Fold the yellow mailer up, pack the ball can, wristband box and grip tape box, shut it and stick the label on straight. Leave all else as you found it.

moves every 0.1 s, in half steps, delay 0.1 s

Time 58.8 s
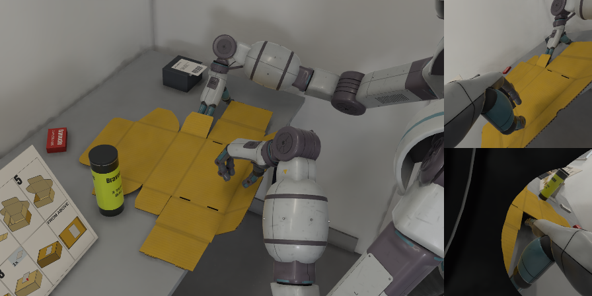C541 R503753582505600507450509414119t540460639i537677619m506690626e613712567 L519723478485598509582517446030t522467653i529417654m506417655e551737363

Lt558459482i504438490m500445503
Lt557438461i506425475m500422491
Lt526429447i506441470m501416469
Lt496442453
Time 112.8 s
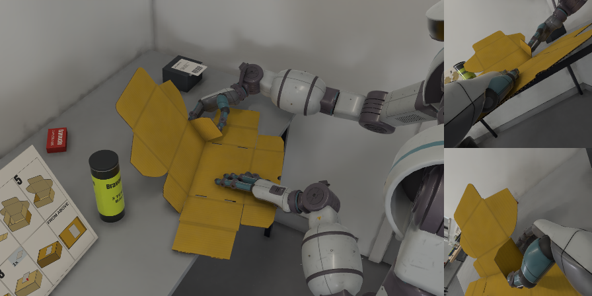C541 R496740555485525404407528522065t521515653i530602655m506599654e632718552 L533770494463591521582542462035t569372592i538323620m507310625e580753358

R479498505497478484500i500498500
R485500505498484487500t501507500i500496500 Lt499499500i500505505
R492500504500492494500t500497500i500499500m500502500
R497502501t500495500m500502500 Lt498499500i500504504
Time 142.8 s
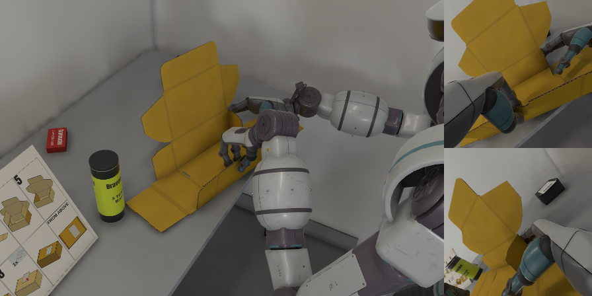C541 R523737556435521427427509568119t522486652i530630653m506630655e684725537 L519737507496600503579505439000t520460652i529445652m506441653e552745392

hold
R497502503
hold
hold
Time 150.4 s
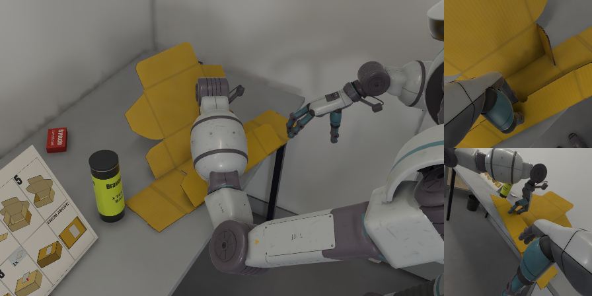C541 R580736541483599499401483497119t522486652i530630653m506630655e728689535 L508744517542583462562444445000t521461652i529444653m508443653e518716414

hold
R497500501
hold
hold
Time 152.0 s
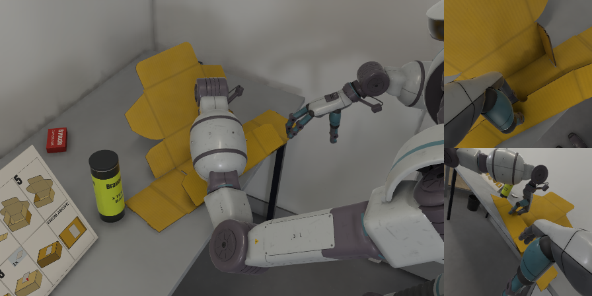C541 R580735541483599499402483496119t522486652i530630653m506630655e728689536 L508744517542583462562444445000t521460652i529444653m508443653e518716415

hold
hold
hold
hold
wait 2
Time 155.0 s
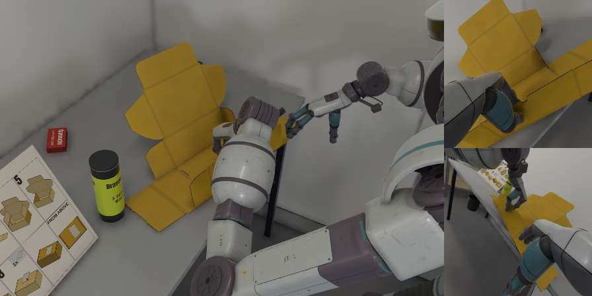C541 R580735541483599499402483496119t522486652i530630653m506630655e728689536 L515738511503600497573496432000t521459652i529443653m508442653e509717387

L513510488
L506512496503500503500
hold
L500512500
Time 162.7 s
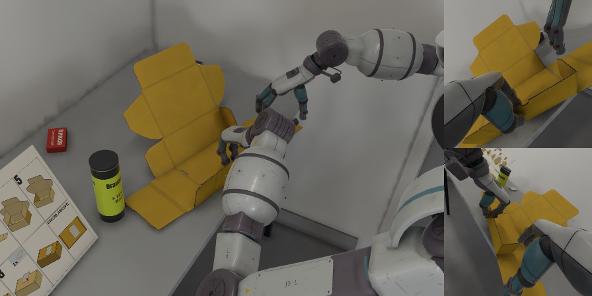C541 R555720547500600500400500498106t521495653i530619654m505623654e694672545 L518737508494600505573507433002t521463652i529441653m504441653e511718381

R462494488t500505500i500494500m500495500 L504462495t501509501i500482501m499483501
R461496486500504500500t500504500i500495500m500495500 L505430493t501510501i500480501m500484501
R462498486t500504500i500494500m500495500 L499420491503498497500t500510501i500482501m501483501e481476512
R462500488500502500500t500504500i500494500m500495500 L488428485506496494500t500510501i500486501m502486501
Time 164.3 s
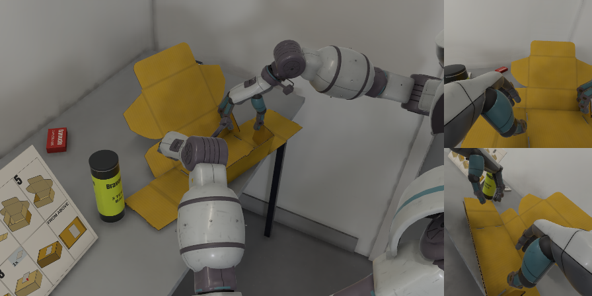C541 R523724537500600500400500509060t522515653i529593654m506598655e659698544 L482720495522581554590505457045t521475653i529410654m506409654e514726350

R482536496t500505500i500496500m500495500 L431538503528486482500
R485540495500504500500t500505500i500496500m500495500 L435540508528486481500
R489544496t500505500i500496500m500495500 L440542512528486481500e530522506
R492542497502504501500t500505500i500496500m500495500 L442540519528484482500
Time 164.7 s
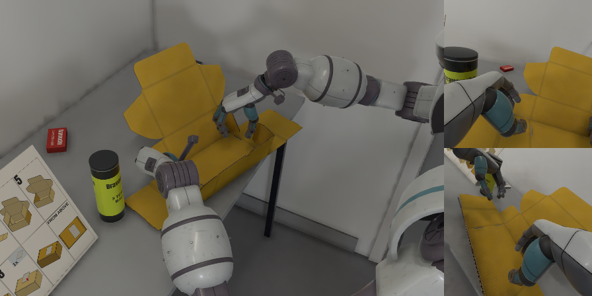C541 R519731536501600500401501511048t522521653i529588654m506592654e655702542 L468727496527566571594499466045t521475653i529410654m506409654e520731347

R496542499t500505500i500496500m500495500 L447544528528484482500
R497542501500504500500t500505500i500496500m500495500 L455546535526486482500
R497540501t500505500i500496500m500495500 L464544546526486482500
R500538500499502502500t500505500i500496500m500495500 L472540554525486484500
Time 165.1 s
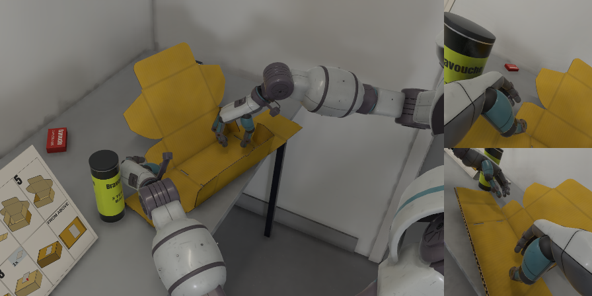C541 R517740536501600500401501514037t522527653i529582654m506586654e655706539 L456735501527546584596491474045t522475653i529410654m506409654e525735353

R500524500t500505500i500496500m500495500 L486526538517490489500
R500508500502502501500t499505500i500496500m500495500
Rt499505500i500496500m500495500 L501500503
R501500498500500500500t500505500i501496500m500495500
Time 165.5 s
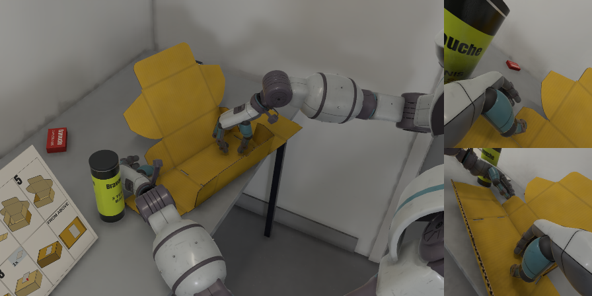C541 R517746536500600500401500515026t522532653i529578654m506579655e656708537 L452740509525533591597486479045t522475653i529410654m506409654e529737360

R500500500t500505500i501495500m500495500
Rt500505500i500495500m500495500
Rt500505500i500496500m500495500
Rt500505500
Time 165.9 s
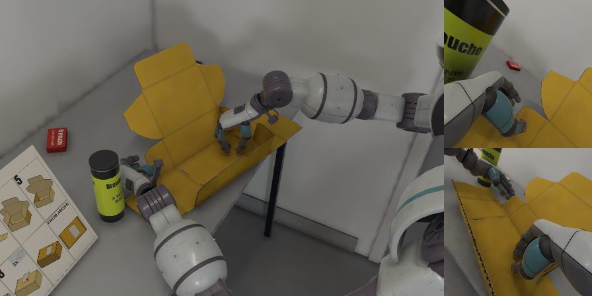C541 R517746536500600500401500515014t521538653i530572655m506573655e656708537 L452740509524534591597486479045t522475653i529410654m506409654e530737361

R501498498t500505500
R503498499t500503499i500499499
Rt501511497i499493498m500496499
Rt500502500i500500501m500499500
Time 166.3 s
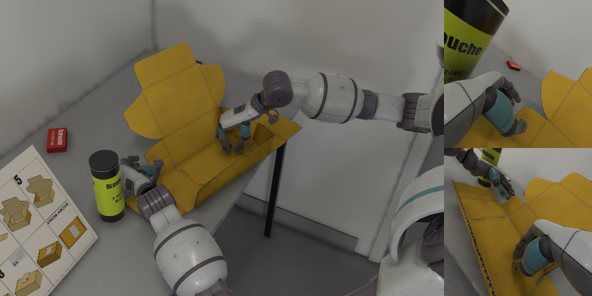C541 R517745536500600500401500515005t522544653i530570654m506570655e656708537 L452740509524534591597486479045t522475653i529410654m506409654e530737361

Rt500507498i500497499m500498499
Rt499497501i500503501m500502500
R501506498
R501518498
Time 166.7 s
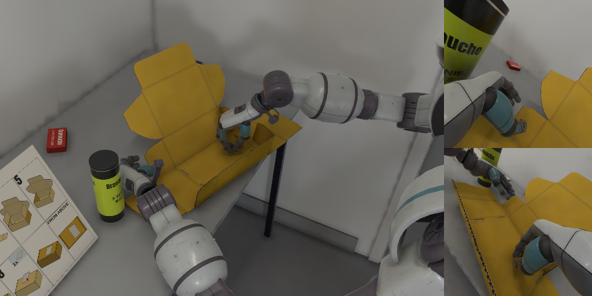C541 R518745536500600500401500515000t522549652i530568654m506568654e656708537 L452740509524534591597486479045t522475653i529410654m506409654e530737361

R500528500
R500532500
R502530501
R502528501
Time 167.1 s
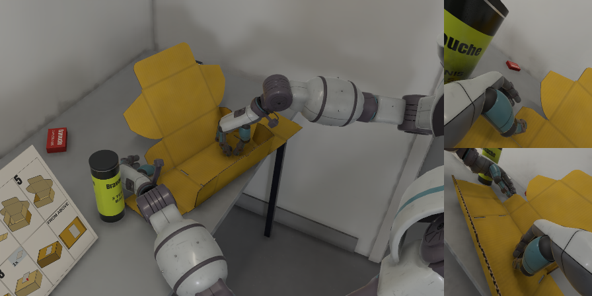C541 R517748535500600500401500515002t521546653i529569654m506570654e656709536 L452739509524534591597486479045t522475653i529410654m506409654e530737361

R502524501
R500522500i501501500
Rt501500501
R502520501
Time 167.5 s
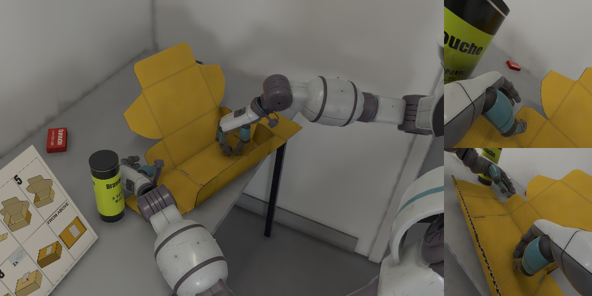C541 R517748535500600500401500515002t521546653i530569654m506570654e656709536 L452740509524534591597486479045t522475653i529410654m506409654e530737361

hold
hold
L510502514e491496497
L521504525e488492498
R500518500t500498501 L526504527
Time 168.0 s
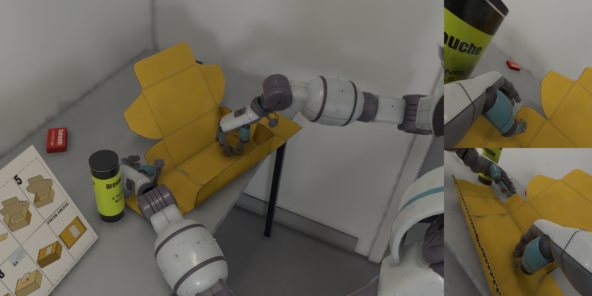C541 R518748535500600500401500515002t521548653i530570654m506570654e656709537 L453740510524533591597486479045t522475653i529410654m506409654e529737360

Ri499500501 L527500520
L526498503500504500500
L526494488500508500500e500504477
Rt501498500 L525494479500510500500
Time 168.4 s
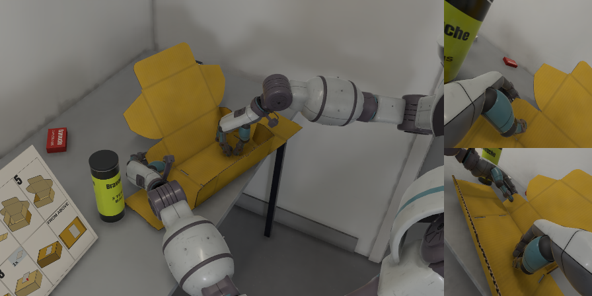C541 R518748535500600500401500515002t521547654i530569655m506570654e656709537 L459740513525534591597486478045t522475653i529410654m506409654e530737361

Rt501498500i500501499 L525494477500512500500
L523492477500514500500i501500500
L523492477500516500500
L523494478500518500500
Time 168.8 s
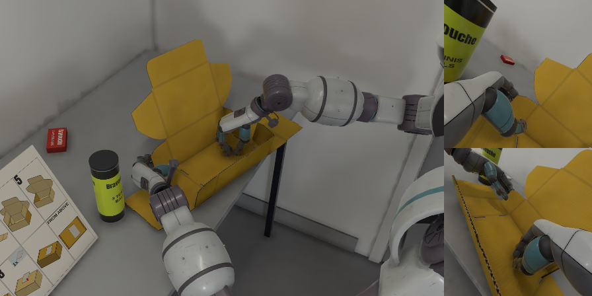C541 R518748535500600500401500515002t521547653i530569654m506570654e656709537 L465738508532534588595486471046t522475653i530409654m506409654e528737353

Rt501497501 L524494481501520498500
L526496486501522498500i500502501
L529496491500522500500
L528496499500522500500
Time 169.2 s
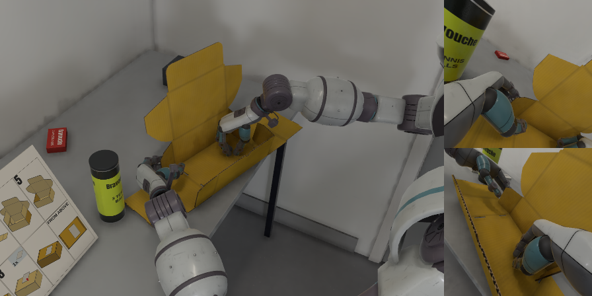C541 R518748535500600500401500515002t521547653i530570654m506570654e656709537 L471736503544533583590486458046t522475653i530408655m506408655e521732345

L531498509498520499500m500501500
L528500517498516499500i499502499
Rt501497501 L528500523500514500500i499502499
L526500529500510500500
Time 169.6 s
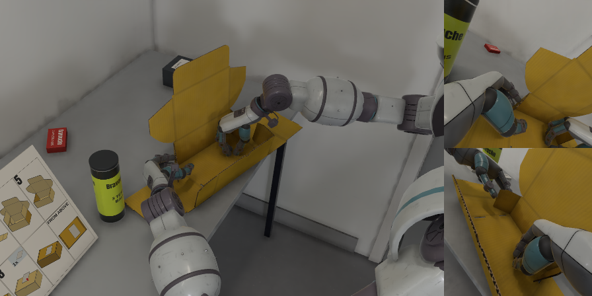C541 R518748535500600500401500515002t521547653i530570654m506570654e656709537 L478735504555534577583486447045t522475653i530410655m506409654e516728344

L523500530500508500500
L514502520
Rt502496501 L505502508i501501500
hold
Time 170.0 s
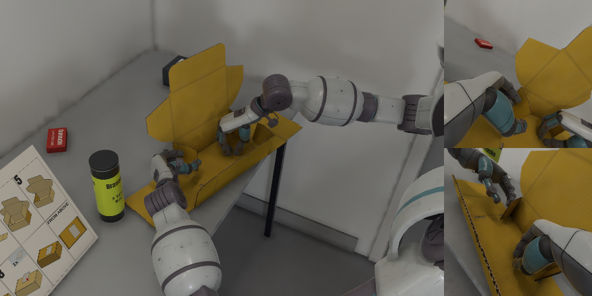C541 R518748535500600500401500515002t521547653i530570654m506570654e656709537 L483735508559534573580487442045t522475653i529410655m506409654e516728348

Li501500500
Rt501498501i500501500
Rt501505498i500497499m500499499 Li500499500
Rt501511497i500494498m500497499 L499504504
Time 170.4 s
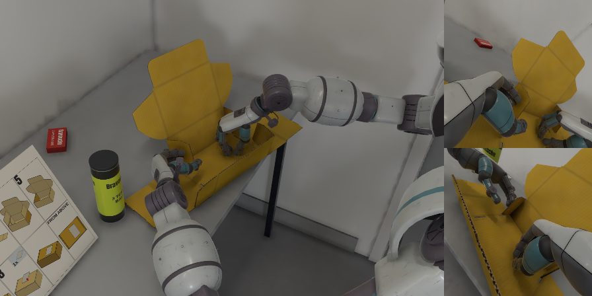C541 R518748536500600500401500515003t522547653i530570654m506570654e656709537 L483735508559534573580487442045t522475653i530411655m506409654e516728348

R500518500t501514495i500492497m500496498
Rt502516494i500492497m500496498
Rt502513495i500495498 L497504501
R497516501t500494502i500504502m500504502 Li500499500
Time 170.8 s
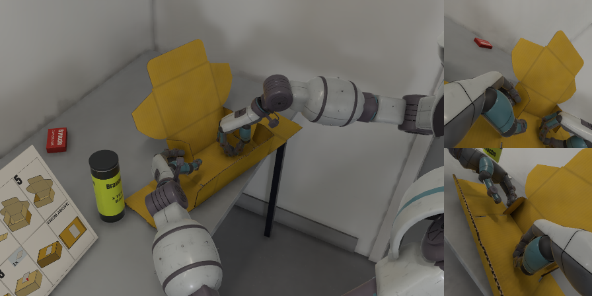C541 R518749535501600500401501515000t521551651i530565652m506566652e656709537 L483735509559534573580487442045t522475653i530410655m506409654e516728348

R497518501t500493503
Rt500492503
Rt501492503i500503502 Li499500500
Rt501492503i500503502
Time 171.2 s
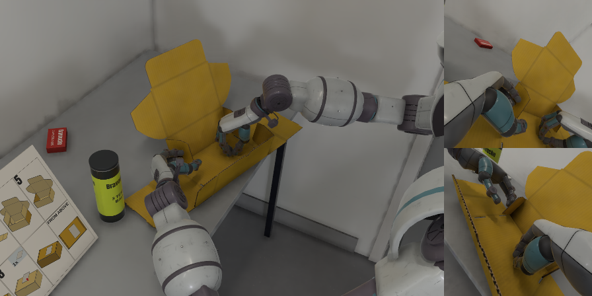C541 R517749535500600500401500515000t521550652i530567654m506569654e656709536 L483735508559534573580487442045t522475653i530409655m506409654e516728348

Rt501491502i500504501 L496504505499500497500t500497500i500502500m500502500
Rt501491502 L486506510498502495500t500494500i500505500m500506500
R502520501t501490502i500505501 L478508513498502493500t500491500i500508500m500509500
Rt501490503 L474508514498502493500t500489500i500510500m500511500
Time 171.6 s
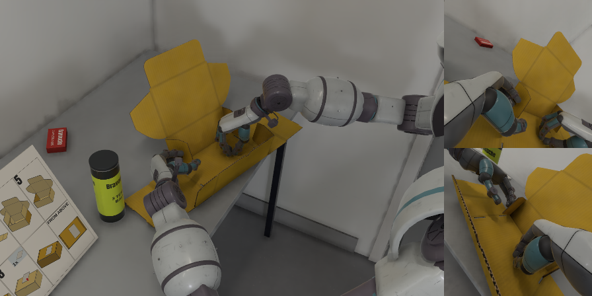C541 R517749535500600500401500515000t521549652i530568654m506569654e656709536 L482736509560533573580485442041t522472653i530411654m506412655e515727349

Rt501489503i500505501 L474510514498502495500t500489500i500511500m500511500
L474508514496502494500t500499500i500501500m500501500
Rt501489503i500504501 L474510514496502492500t501489497i500507498m500504498
Rt501488503 L472508513498500493500t502476492i500515495m500509497
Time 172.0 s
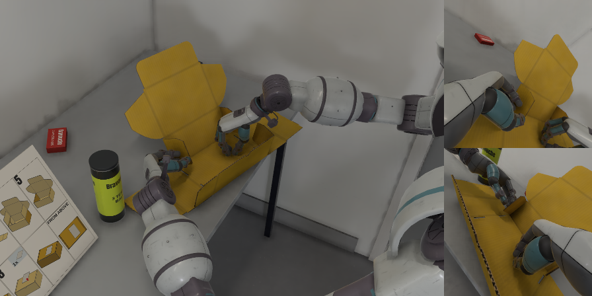C541 R517748536500600500401500515001t521549653i530570654m506569654e656709536 L477737511563532571578480440018t522461653i530423654m506423655e513725354

L477508511498500495500t504463485i500524491m501514495
Ri501502501 L488506509m501511496
Rt500487503 L496502505t503479490i499516493m501507497
Lt499515505i499491503m499493504
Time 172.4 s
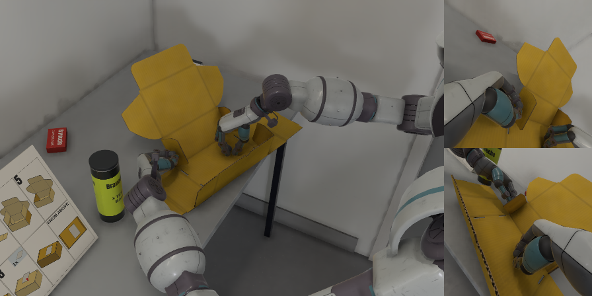C541 R517748536500600500401500515001t522548653i530570654m506569654e656709536 L473739513564530571577476440000t522444648i531432651m506434650e512724358

Rt500487503i500502501 Lt499514505i499495503
Rt500486503 L497502503t499516505i500493503m499489504
L494504506t500512502i500491501m500490501
Rt500486503i500502501 L491504507501498498500t500511500i500487500m500489500
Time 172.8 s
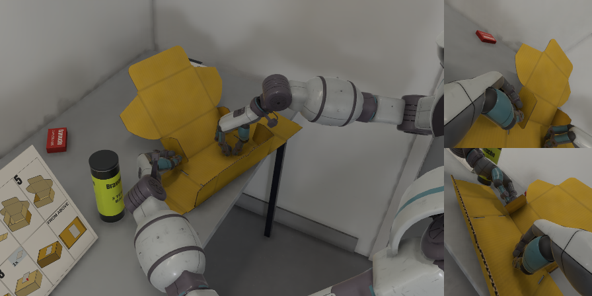C541 R517748536500600500401500515001t522548653i530570655m506569654e656709536 L472739513564530571577476440009t521456653i530427654m506427654e512724358

L491504507t500512500i500483500m500489500
Ri500502501 L491504507501498498500t500513500i500485500m500489500
Rt500486503 L491504507t500515500m500489500
L491506507500496500500t501517500i500493500m500489500
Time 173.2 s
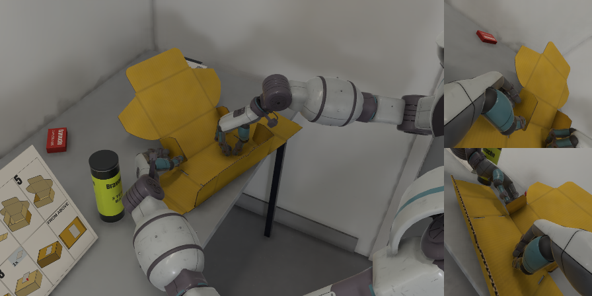C541 R517748536500600500401500515002t522547653i530570655m506569654e656709536 L471739515564529572577476441038t521470653i530409654m506413654e512724360

Rt499486502 L490506509t501519499i500493500m500489500
Ri500502500 L490506509501498498500t501519499i500491500m500489500
L488504509501498498500t501516498i500491500m500491500
L489506507t500510499
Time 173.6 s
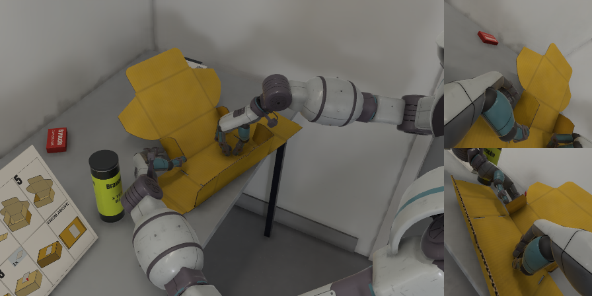C541 R517748536500600500401500515004t522545653i530569655m506569654e656709536 L469739516563528573578476442071t522491652i530400654m506399654e512724362

L491506507502496501500
L491506507t500499501
Rt499488503 L491506507t500496501
L491502507501498498500t500494501
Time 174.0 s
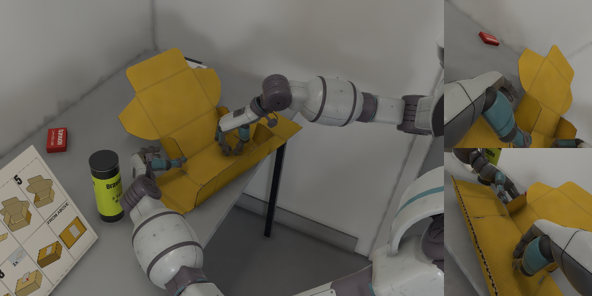C541 R517748536500600500401500515004t521545653i530570655m506569654e656709536 L467740517561527574579476443087t522501652i530394654m506394654e513724363

Rt499489503 Lt500493501
Ri500501500 L497504503500498500500t500493501
Lt500494501
R504520499i500499500 Lt499495500
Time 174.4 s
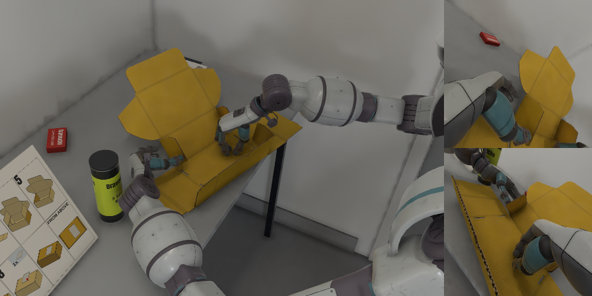C541 R517748536500600500401500515004t521546654i530571655m506569654e656709536 L466740518561526575579476444080t522494653i530394654m506394654e513724365

Rt499489502 L499502504496498499500t499500500i500497500m500496500
L495504509488496498500t499503500i500495500m500495500
L493504514483494500500t500505500
L499502519489498500500t500504500e482480508
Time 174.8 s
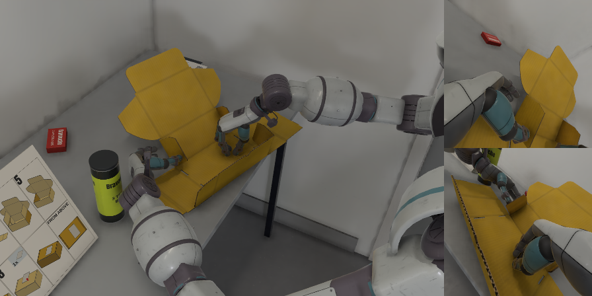C541 R517748535500600500401500515004t521546653i530570655m506569654e656709537 L465741519560529575580473446081t521492653i530391654m505391654e511723365

Ri500499499 L510502521t501503500
Rt500490502 L513502522500504500500
Ri500499500 L514502520502506501500
L514500520502506501500
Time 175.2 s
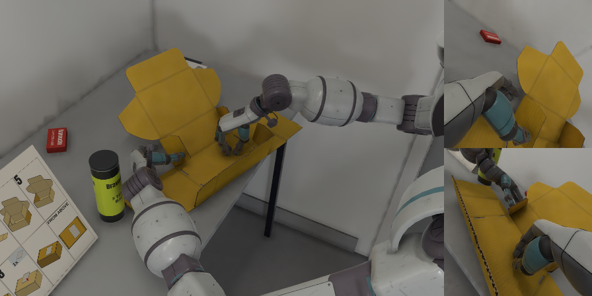C541 R517748535500600500401500515003t521546653i530569654m506569654e656709536 L466741522560532573580471447087t521496653i530389654m505389654e510720367

L517502517504506501500
Rt500490502 L519500513509508503500
Rt500491502i500501500 L517504511511506504500
L510504508508504503500
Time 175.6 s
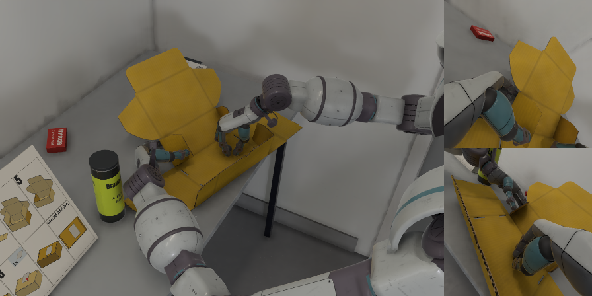C541 R517748536500600500401500515003t521546653i530569655m506569654e656709536 L470741525564530571577474442087t521496653i530389654m505389654e511721371

L505504504t500499500
hold
Rt500492502
Lt500498500i500503500m500503500
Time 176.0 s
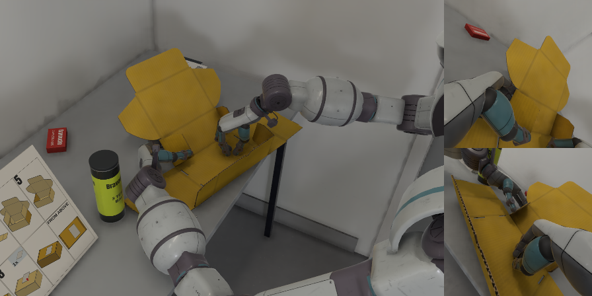C541 R517748536500600500401500515003t521546653i530569655m506569654e656709536 L472741526565528571576477440086t521496653i530389654m505389654e513722372

L498502506t500495500i500506500m500505500
L498502510t500495500
Rt500492502 L500502511499500497500t500495500i500506500m500505500
L501502509t500495500i500505500m500505500
Rt500493502 L502502507t500495500i500505500m500505500
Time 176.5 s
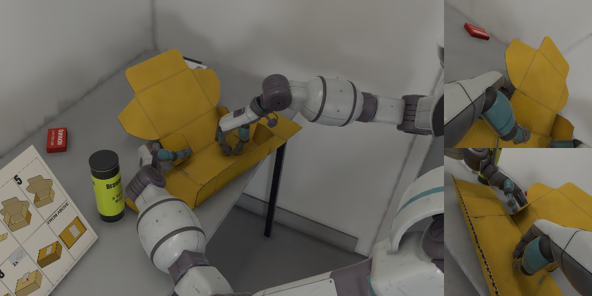C541 R517748536500600500401500515003t521546653i530570655m506569654e656709536 L472741527565528571576476440077t521492653i530395654m506394654e513722373

L501502504498500499500t500495500i500505500m500505500
L501502503498502499500t500495500i500505500m500505500
L501502503t500495500i500505500m500505500
L501502503501502498500t500495500i500505500m500505500
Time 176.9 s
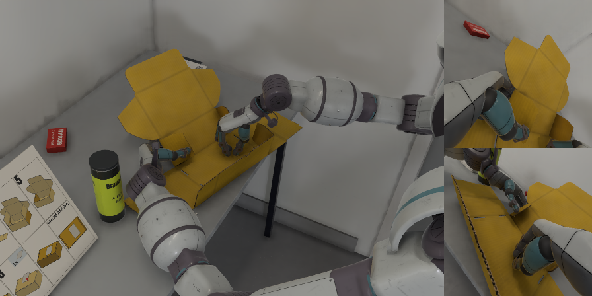C541 R517748536500600500401500515003t521546653i530570655m506569654e656709537 L472741528565528570576475439066t521488653i529401654m506401654e512722373

L501502503t500495500i500499500m500505500
L501504503501502498500t500495500m500505500
L502502501t500500501m500505500
L502502501t500501500m500505500
